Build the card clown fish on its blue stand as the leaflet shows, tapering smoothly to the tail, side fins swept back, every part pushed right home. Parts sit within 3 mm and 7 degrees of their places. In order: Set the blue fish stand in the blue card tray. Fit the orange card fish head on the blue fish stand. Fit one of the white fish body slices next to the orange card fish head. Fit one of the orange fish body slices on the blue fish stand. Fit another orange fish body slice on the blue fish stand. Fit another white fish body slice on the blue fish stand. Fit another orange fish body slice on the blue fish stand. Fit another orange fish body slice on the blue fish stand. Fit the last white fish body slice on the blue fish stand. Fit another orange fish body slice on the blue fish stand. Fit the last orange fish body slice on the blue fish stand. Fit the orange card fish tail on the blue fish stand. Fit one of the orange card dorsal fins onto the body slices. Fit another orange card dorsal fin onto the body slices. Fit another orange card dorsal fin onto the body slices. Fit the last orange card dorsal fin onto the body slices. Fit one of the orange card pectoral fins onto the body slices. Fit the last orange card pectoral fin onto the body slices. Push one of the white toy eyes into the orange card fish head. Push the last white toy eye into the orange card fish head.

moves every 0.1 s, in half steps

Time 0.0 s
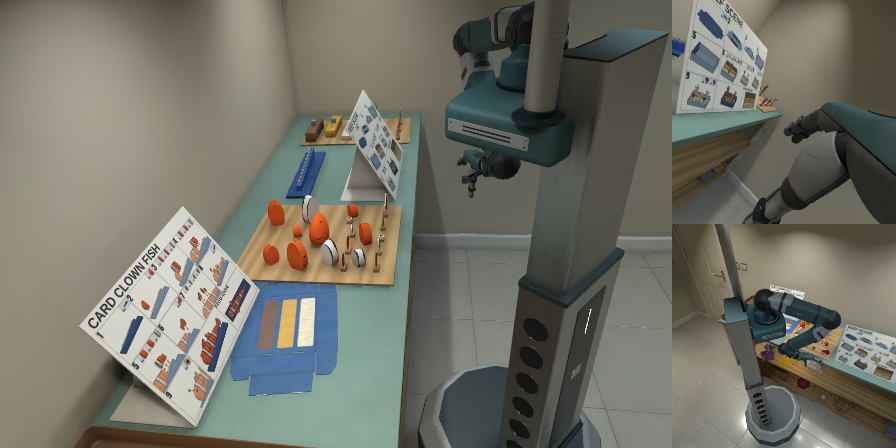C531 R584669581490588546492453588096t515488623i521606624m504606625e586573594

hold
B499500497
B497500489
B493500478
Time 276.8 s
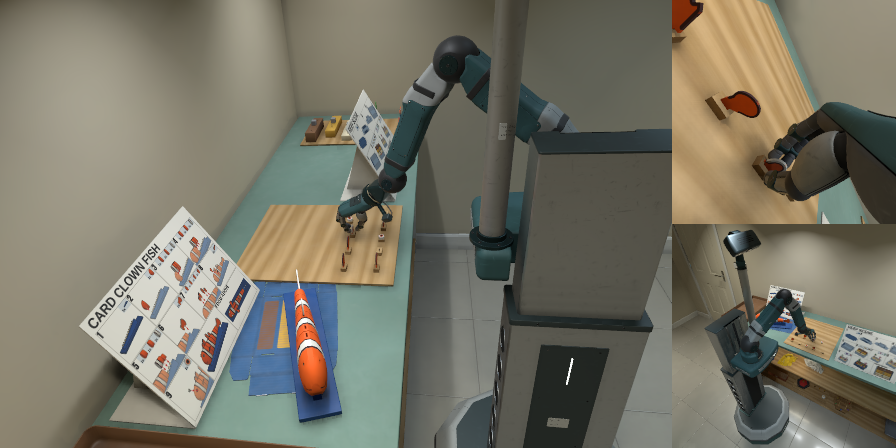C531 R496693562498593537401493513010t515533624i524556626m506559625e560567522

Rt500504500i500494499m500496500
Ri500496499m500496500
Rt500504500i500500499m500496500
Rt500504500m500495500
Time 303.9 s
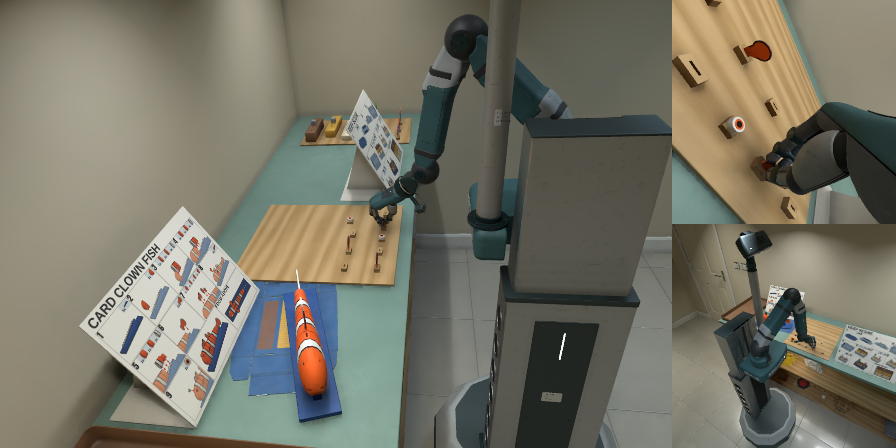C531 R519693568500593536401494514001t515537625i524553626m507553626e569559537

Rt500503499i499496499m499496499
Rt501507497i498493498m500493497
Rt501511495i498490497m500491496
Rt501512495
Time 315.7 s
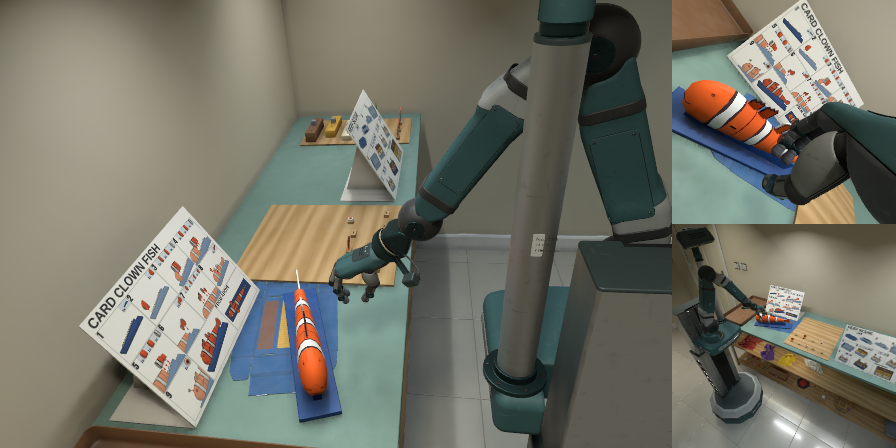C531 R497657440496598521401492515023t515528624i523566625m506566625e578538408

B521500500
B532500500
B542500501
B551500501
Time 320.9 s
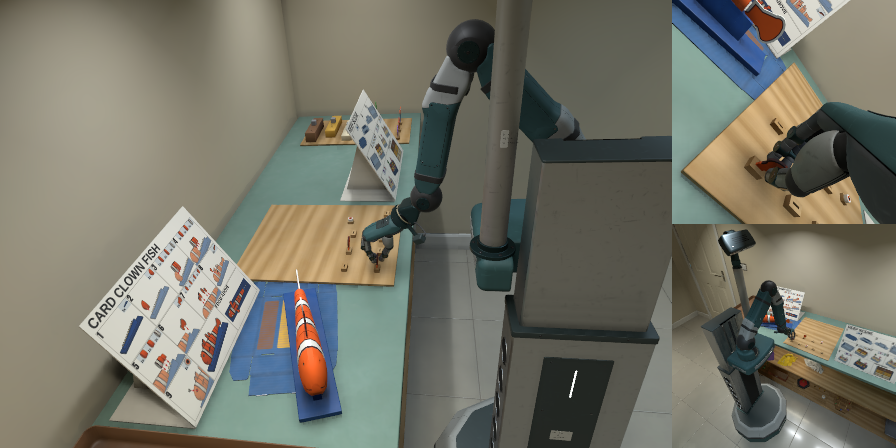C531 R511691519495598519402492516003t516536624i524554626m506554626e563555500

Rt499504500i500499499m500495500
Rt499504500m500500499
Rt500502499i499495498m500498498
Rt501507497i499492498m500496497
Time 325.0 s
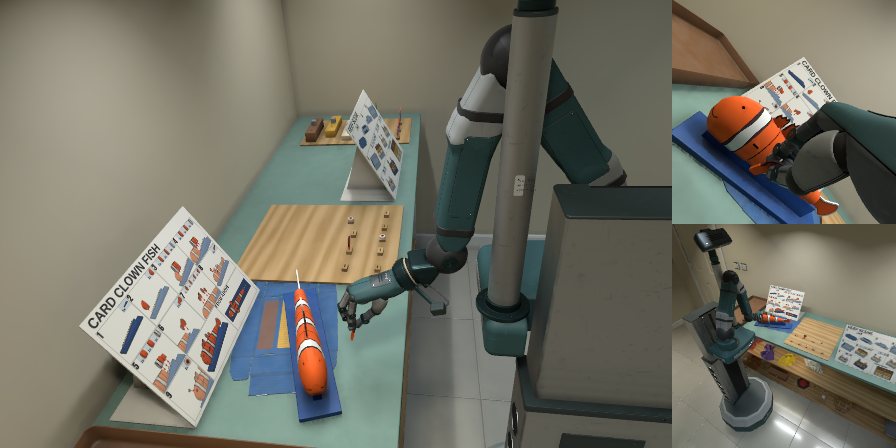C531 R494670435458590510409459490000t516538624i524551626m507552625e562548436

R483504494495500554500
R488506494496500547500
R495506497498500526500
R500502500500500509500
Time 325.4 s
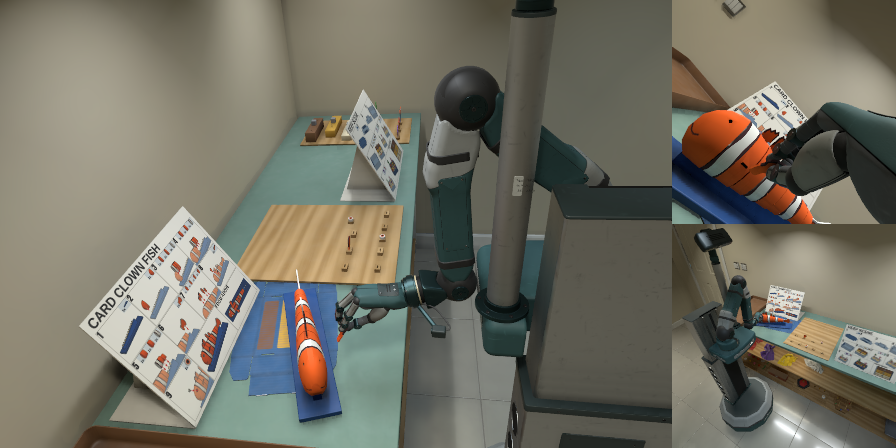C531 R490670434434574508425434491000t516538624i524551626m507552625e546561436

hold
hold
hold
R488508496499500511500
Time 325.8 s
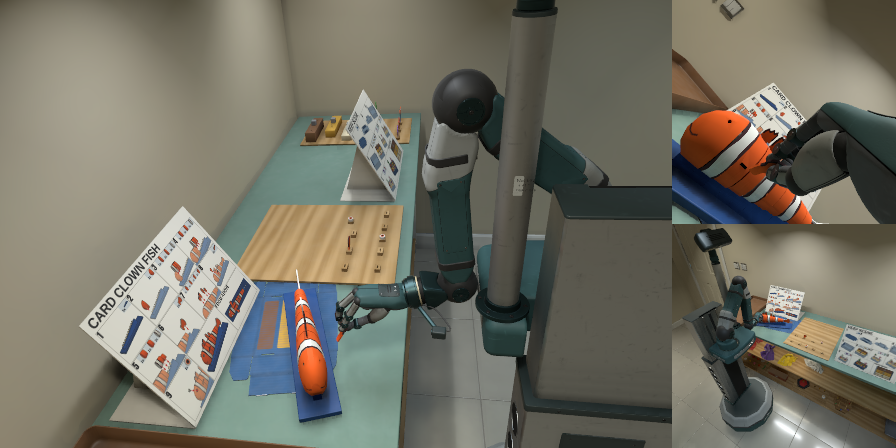C531 R490670434433574508426433491000t516538624i524551626m507552625e546561436

R478516495498498521500
R474520494498498526500
R480516495497498523500
R493508496
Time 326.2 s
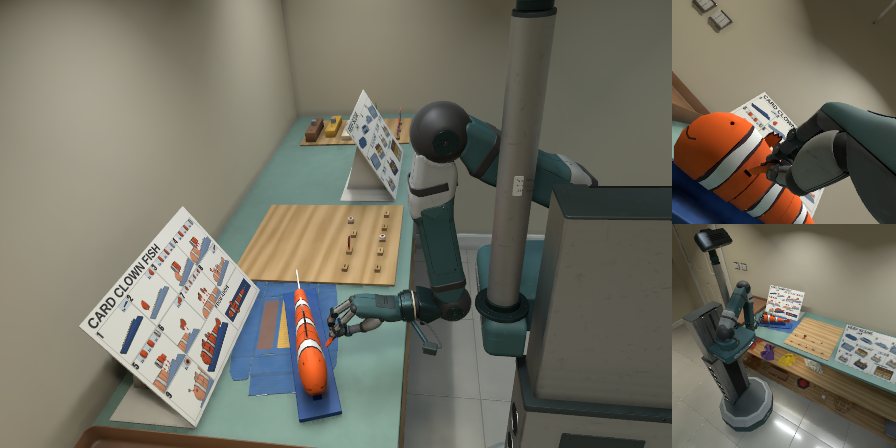C531 R485673433422562507438422492000t516538624i524551626m507552625e536574435

R498502499500500504500
hold
hold
hold
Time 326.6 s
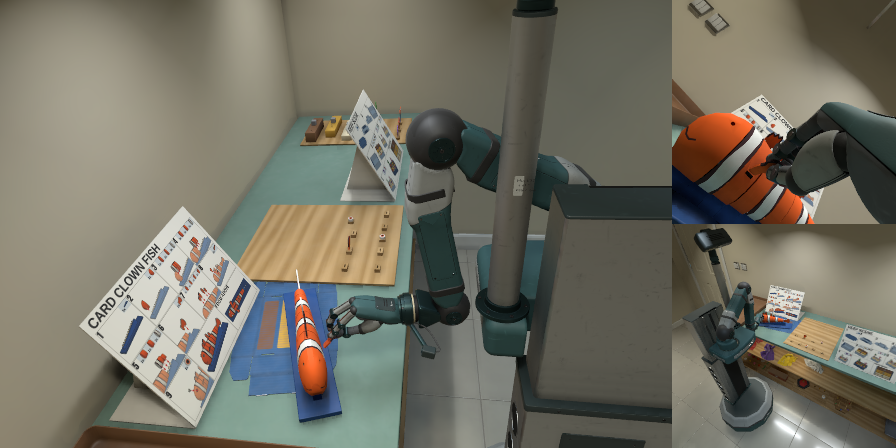C531 R485673433420560507439421492000t516538624i524551626m507552625e535576435

R500506500499500506500
R499510502499500511500
R498512504499500511500
R496510503499500506500
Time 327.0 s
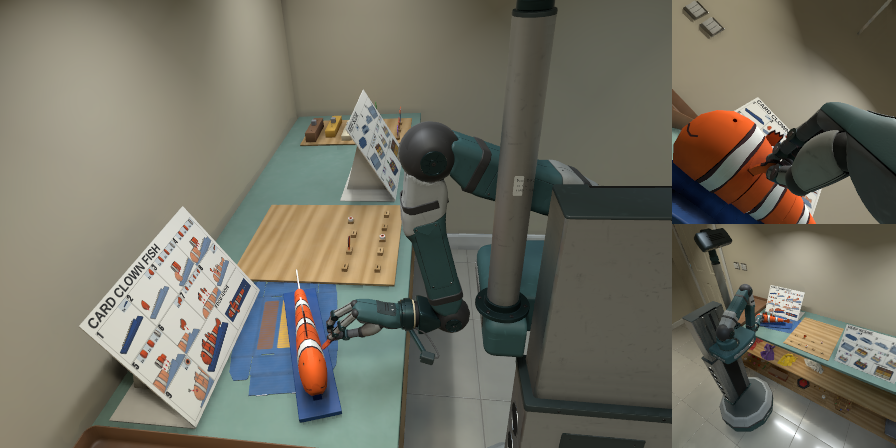C531 R484675433417555507444417492000t516538624i524551626m507552625e532581436

R494508499
R492506498
R500500500
hold
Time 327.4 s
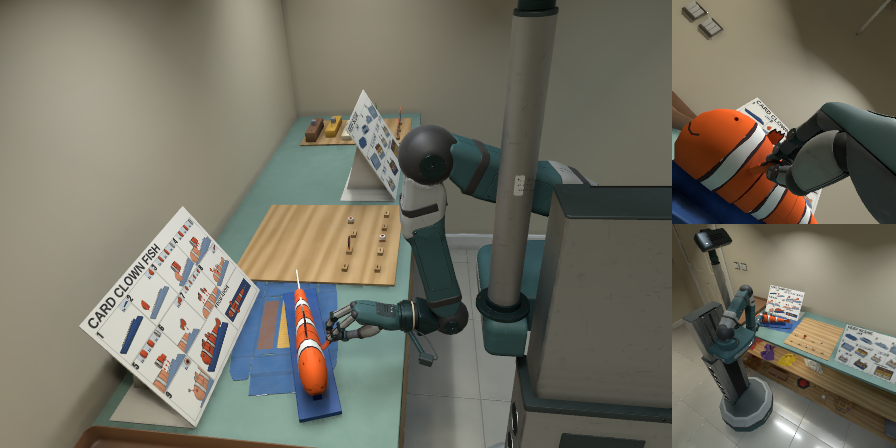C531 R484676433417555506445417492000t516539624i524551626m507552625e531582436

hold
hold
hold
hold
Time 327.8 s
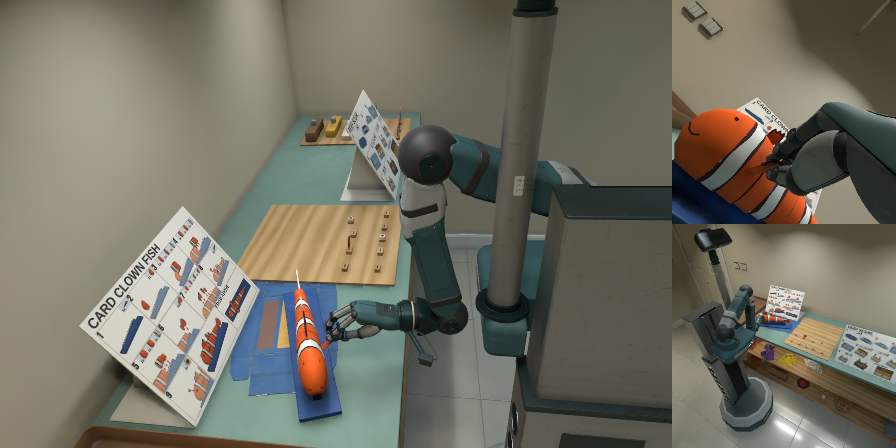C531 R484676433417555506445417492000t516539624i524551626m507552625e531582436

hold
hold
R497502501
R494506499
R491508500
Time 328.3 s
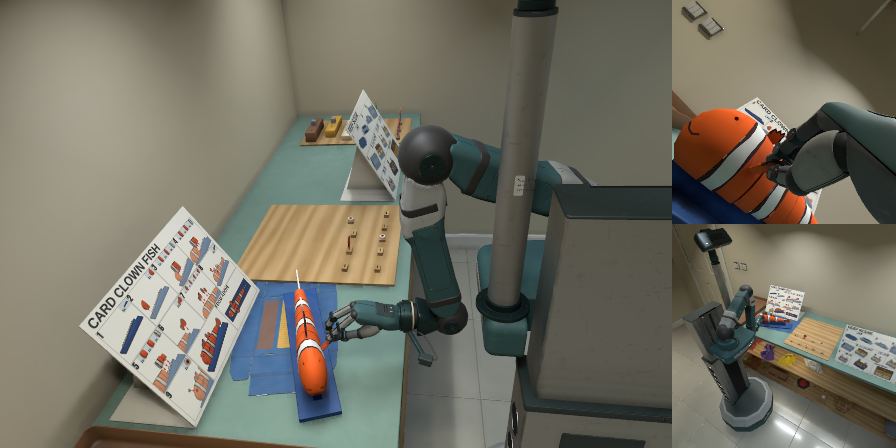C531 R484676433417555506445417492000t515539623i524551626m507552625e531583436

R488510501
R490508502
R496504500t502512496i498493497m499493496
hold
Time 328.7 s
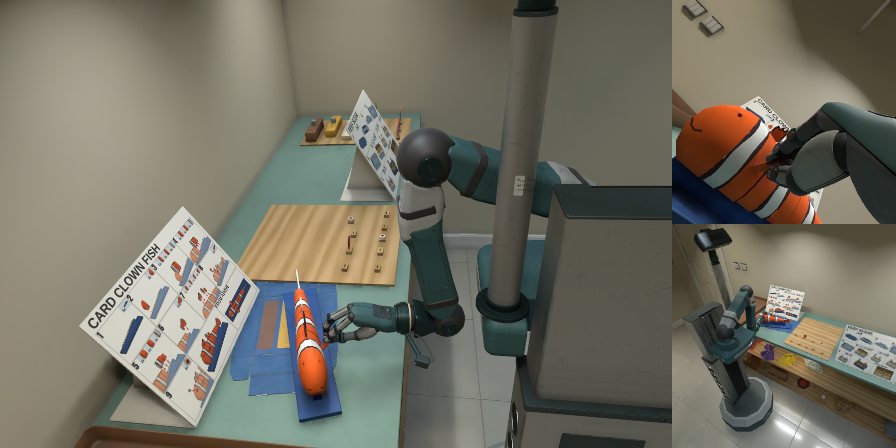C531 R482677433417555506445417492000t516539623i524551626m507552625e531584436

hold
hold
hold
R496504498503500499500
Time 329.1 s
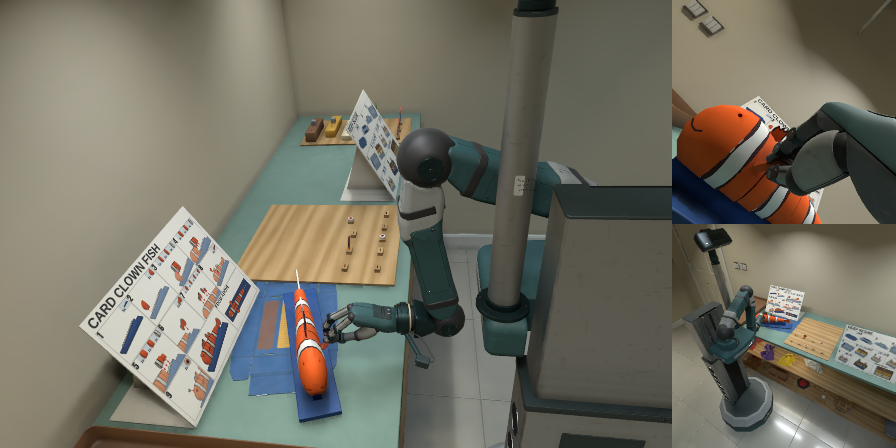C531 R482677433417555506445417492000t516539624i524551626m506552625e531584436

R493506496510500498500
R489508495514500498500
R486510493514498498500
R489508495513498497500
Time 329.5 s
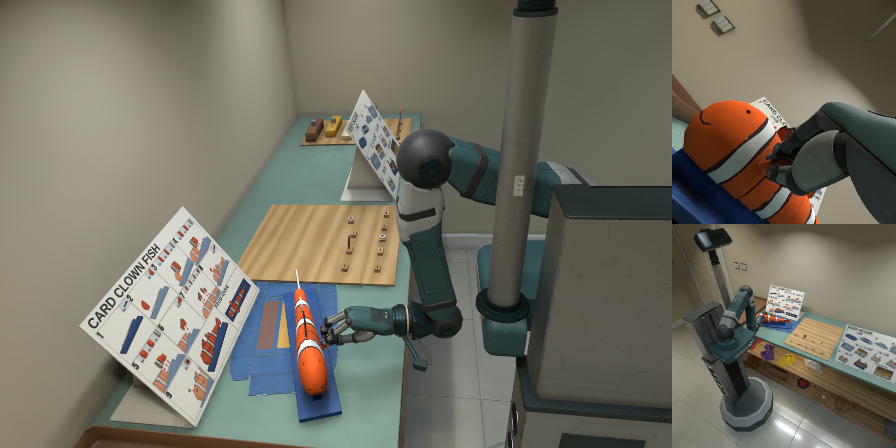C531 R481679432417555511444419485000t516540623i524551625m506550624e531584435

hold
hold
R498500499
hold
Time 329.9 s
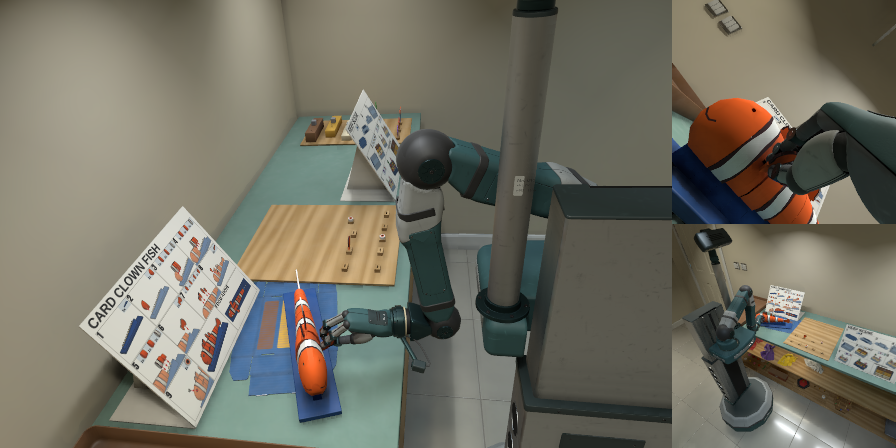C531 R480679432418555512443420482000t515541623i524551625m506549623e531584434

R502498501
R508492502
R514488503500500500500
R516486504
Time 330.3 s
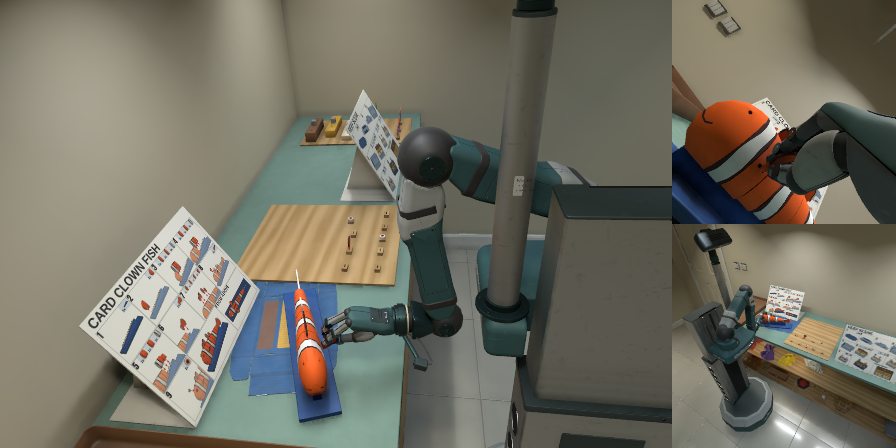C531 R482678432418555512443420482000t515541623i524551625m506549623e531582435

R512488504
hold
R502498501500500500500
hold
hold
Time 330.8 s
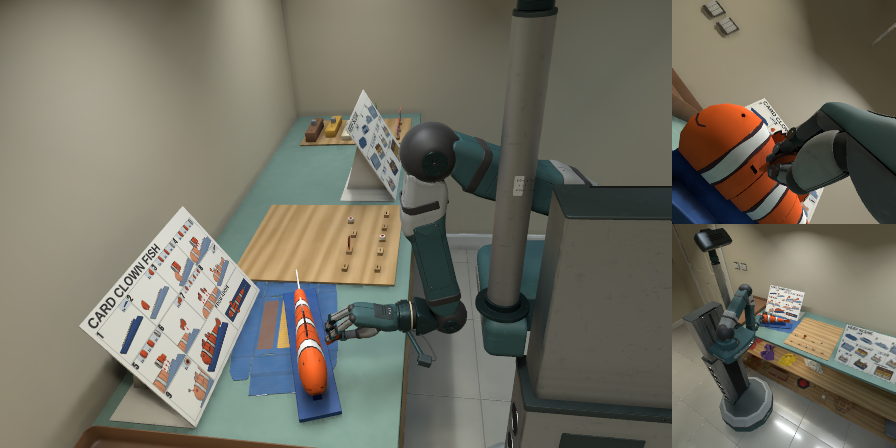C531 R483676433418555512443420483000t515541623i524551625m506549623e532581435

R503490508499502488500
R503480524497506474500
R507480562492516467500
R509490597487526464500
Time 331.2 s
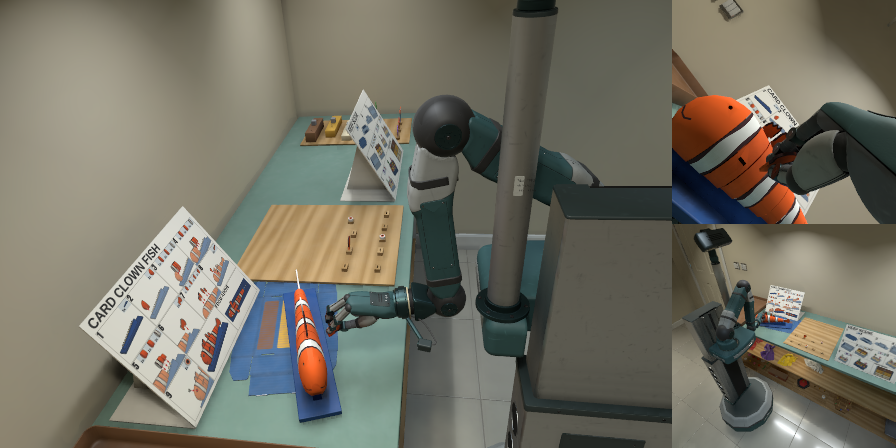C531 R484674439428568515431429488000t515541623i524551625m506549623e540569439

R506498617484530465500
R505502623482532469500
R504504625482534473500
R500508628481534475500
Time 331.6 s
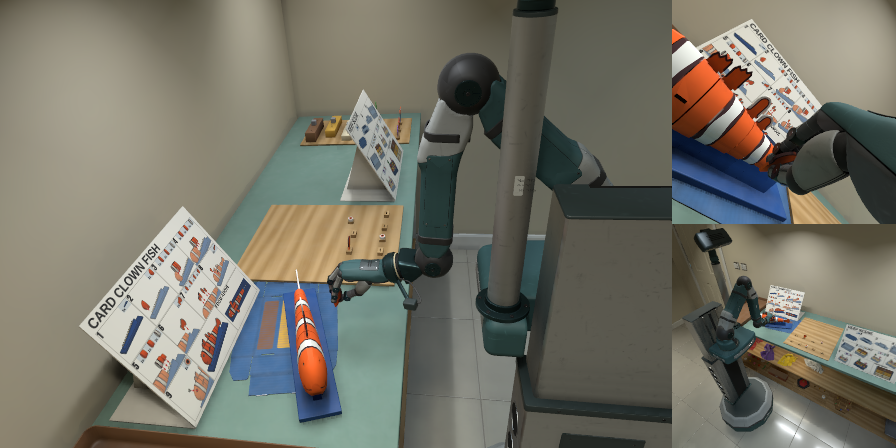C531 R486675464449584519417447515000t515541623i524551625m506549623e551558450

R499510630479534476500t503509497i498492497
R502510633478534478500
R503506636478534478500
R502504638478534478500
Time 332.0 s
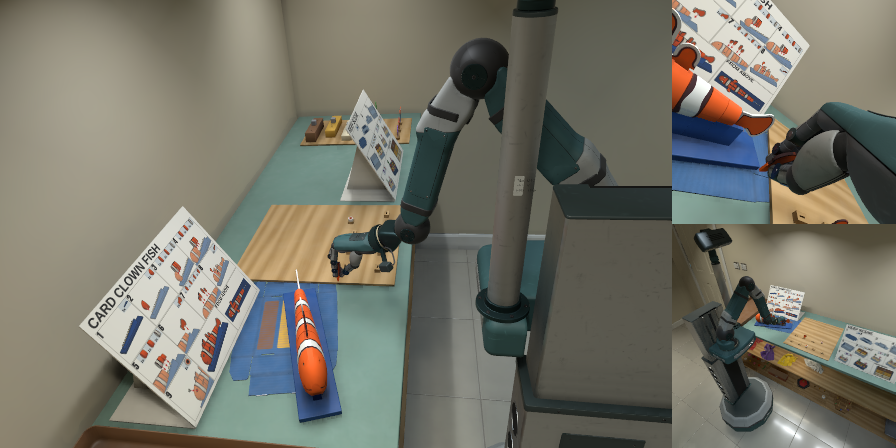C531 R487677491469594514416466543000t515541623i524550625m506548623e558556460

R502508638477534479500
R504518634478532482500
R505534615483526485500
R508548587486520488500
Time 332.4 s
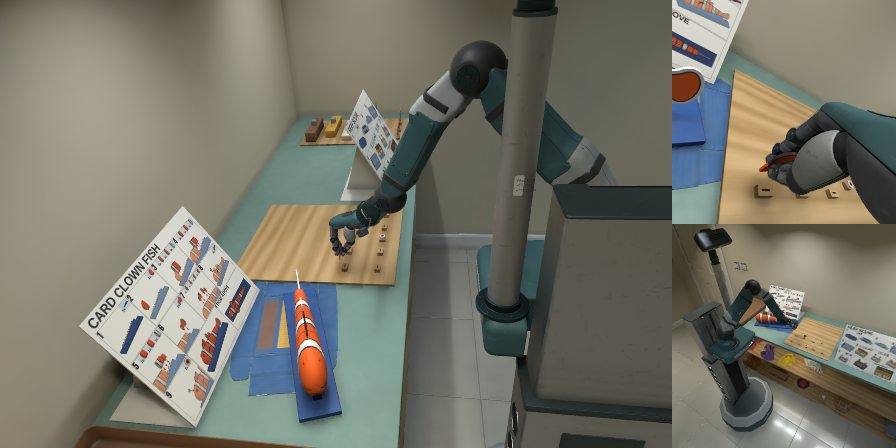C531 R488682517485599503425487565000t515541623i524550625m506548623e559560471

R505552552492512494500
R503546524
R503528508
R503508504500500500500
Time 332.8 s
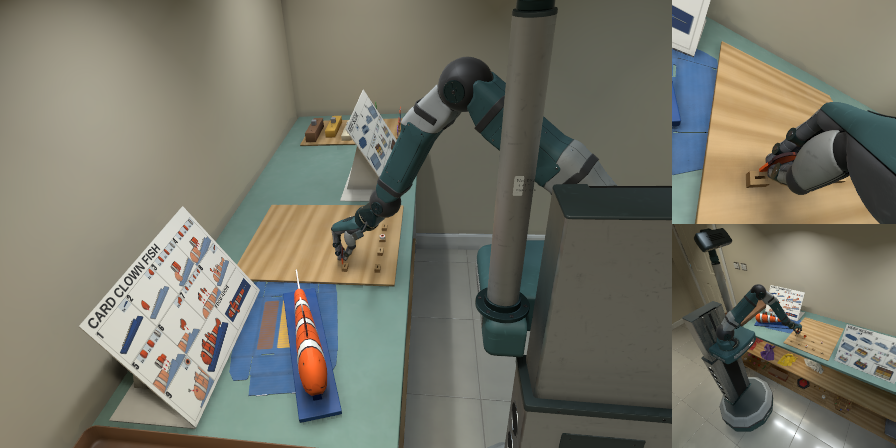C531 R488691523488599500429491570000t515541623i524550625m506548623e555567477

hold
hold
R505506498499504502500t504509497m500496497
R510510498496506503500
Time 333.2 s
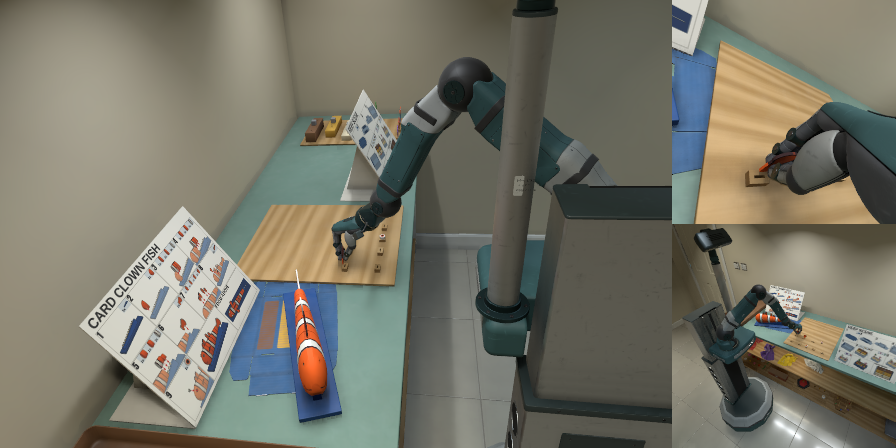C531 R489691524487599499430492571000t515541623i524550625m506548623e555567477

R507508499
hold
hold
hold
R503500499498500499500
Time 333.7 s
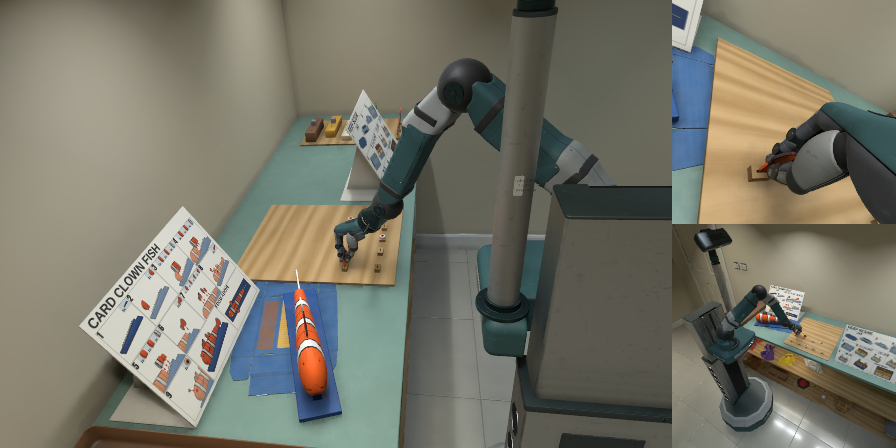C531 R490693523487599498431492572000t516541623i524550626m506548622e555568478

R501504498
R501506498498500499500
R501508498
R500506500m499499500
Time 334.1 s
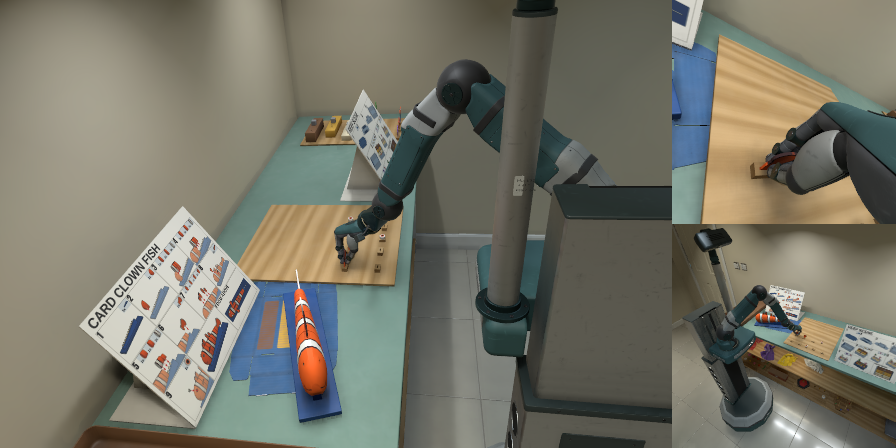C531 R490694523488599497431493572000t516541623i525551626m506548622e555568478

R500504500
hold
hold
hold
Rt502504499i499496499m500499500
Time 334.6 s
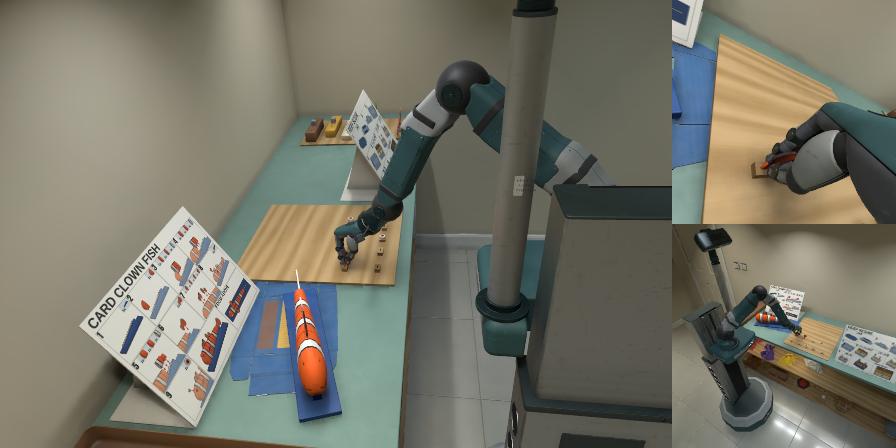C531 R490694523488599497431493572000t516541623i525551626m506549623e555569478

Rt500499500i500499500m501500500
Rt500498500i500502500m500502500
Rt500496500i500504500m500505500
Rt500489500i501513499m500511501
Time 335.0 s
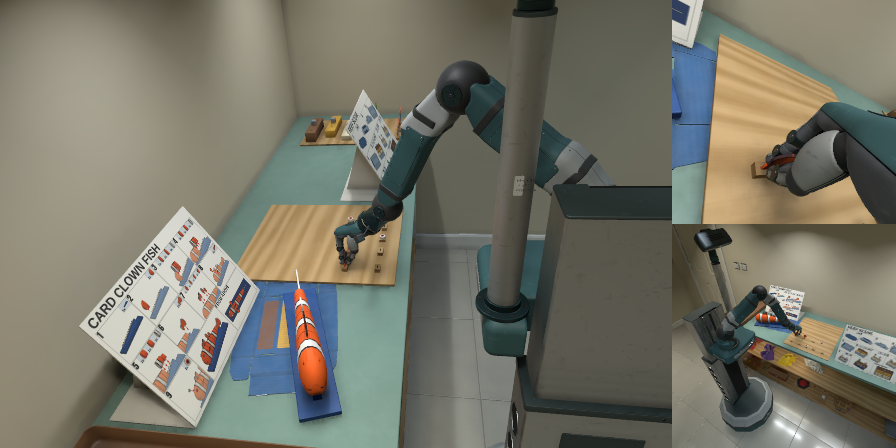C531 R490694523488599497431493572000t515538623i524551626m506551623e555569478

Rt500482500i500521499m500516501
Rt500488501i500517499m500514502
Rt500495501i499509499m500509501
Ri499501500
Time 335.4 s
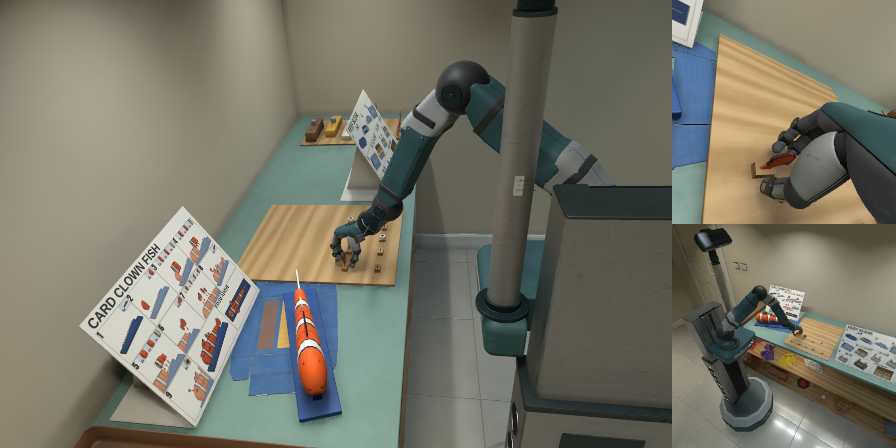C531 R490694523488599497431493572030t515523624i525570625m506567625e555569478

Rm500502500
hold
hold
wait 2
R502476501
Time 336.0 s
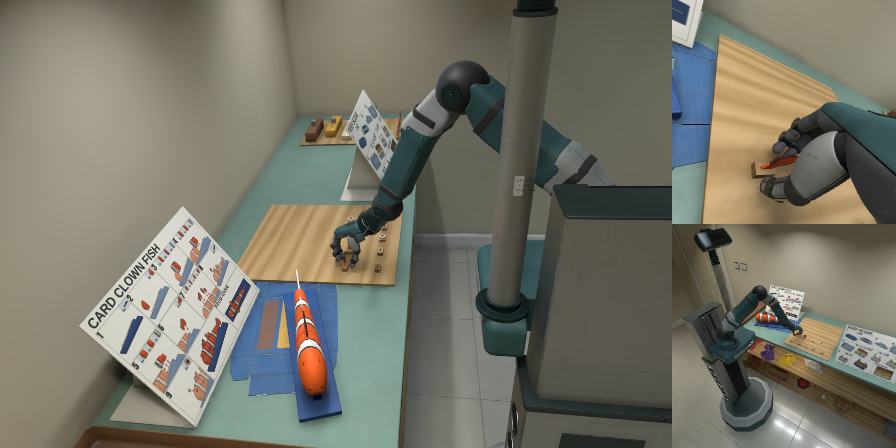C531 R490694523488599497431494572030t516524625i524570625m506569625e555569478

R502450501498502499500
R509436505489512499500
R520440510479524498500
R529462513470536498500
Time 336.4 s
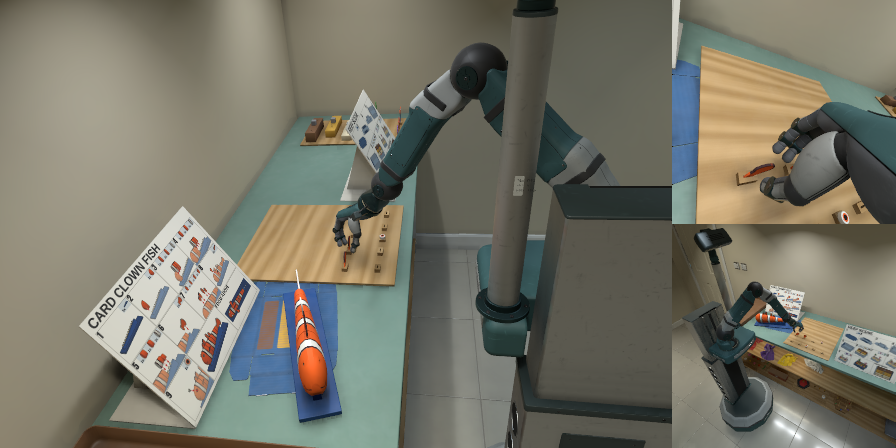C531 R493681524487598488440502580030t516524625i524570625m506569625e560561475

R537486515463546497500
R544498515462550496500
R545500514464550495500
R546500515467552494500
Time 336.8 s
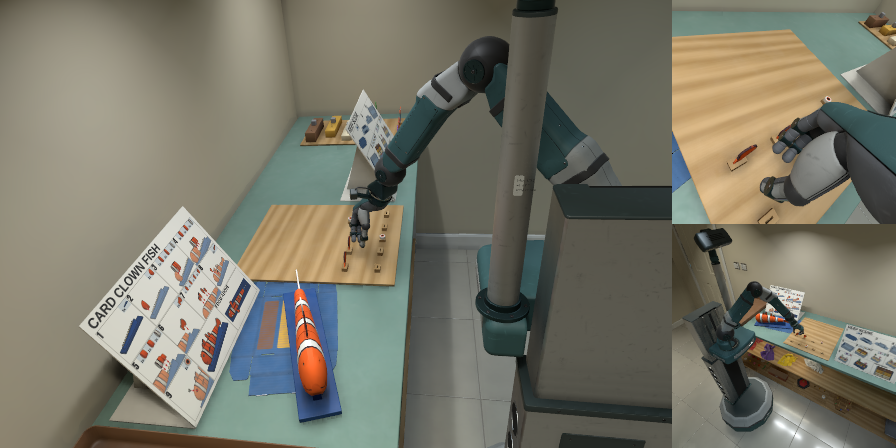C531 R501681526481592467474527593030t516524625i524570625m506569625e564559476

R546502515468552493500
R546502515469554491500
R546502515469554491500
R546502515471554490500
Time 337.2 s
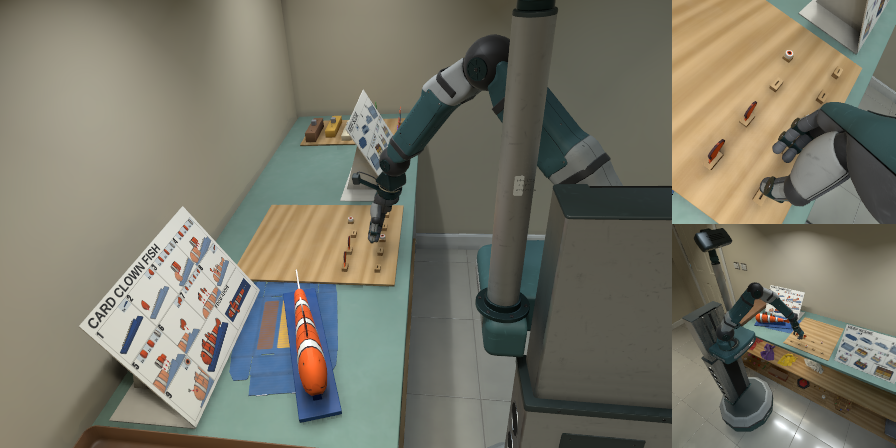C531 R511681528470585457514549586030t516524625i524570625m506569625e567559479

R546502515474554489500
R545500514475556487500
R546500512474556485500
R545500509477554484500
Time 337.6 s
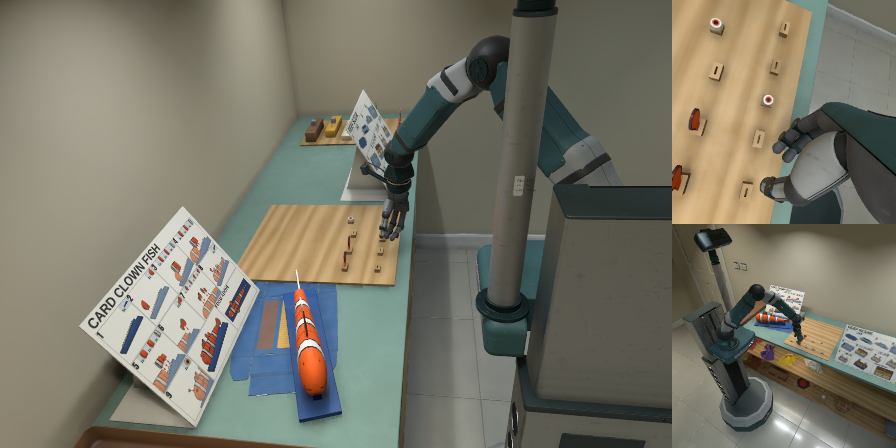C531 R520681531459580456551560561030t516524625i524570625m506569625e569560483

R543500508478556482500
R541498507479556480500
R541500507481556479500
R540500509482554478500
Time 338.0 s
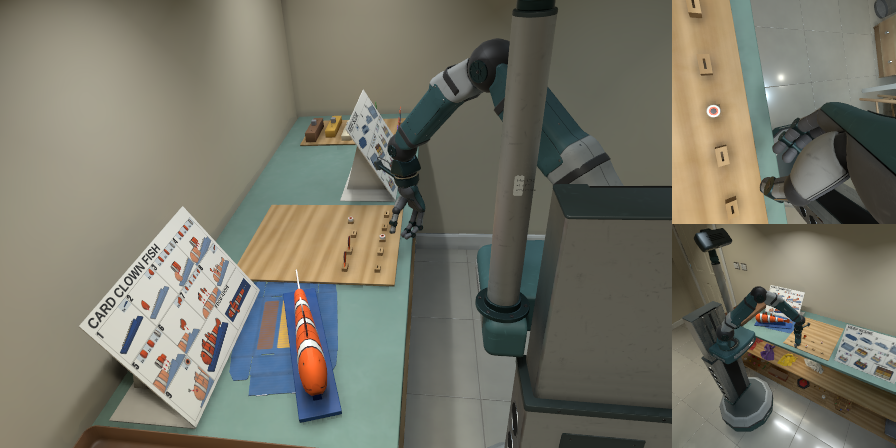C531 R529681533454581463579556524030t516524625i524570625m506569625e571562487

R538500508483554476500
R538502506485554472500
R537500507484554469500
R538498508485552468500
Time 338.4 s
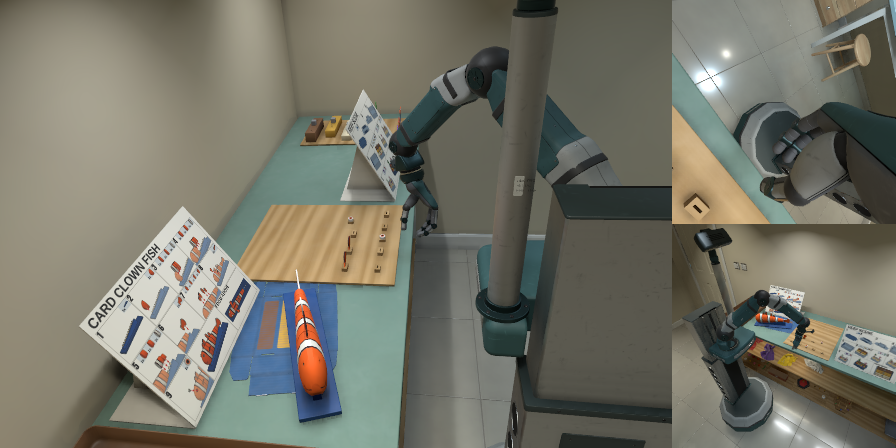C531 R538681535458586472591539483030t516524625i524570625m506569625e572567492

R538498508488550467500
R538500508489550465500
R538500508489548463500
R537500507490546461500
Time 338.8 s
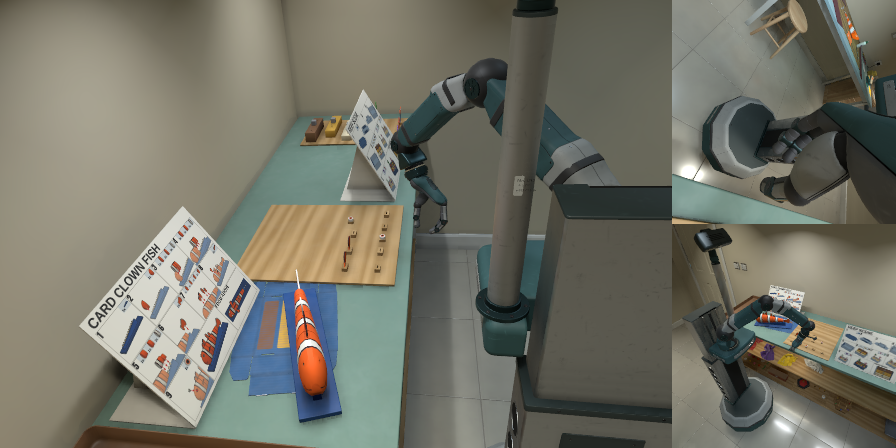C531 R548681537472593477584512447030t516524625i524570625m506569625e572574497

R534500508490544461500
R528500507493536465500
R522500505494528472500
R513500502497514485500
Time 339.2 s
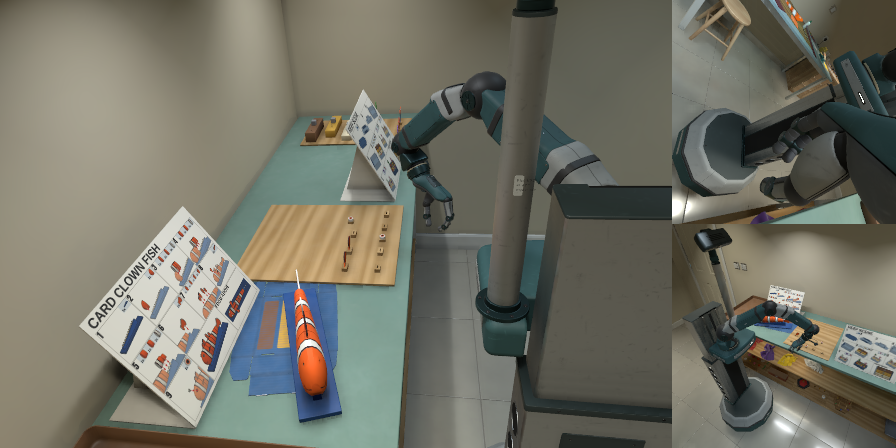C531 R554681538489597477569490428030t516524625i524570625m506569625e572582503

R504502500498504495500
hold
hold
B501500501
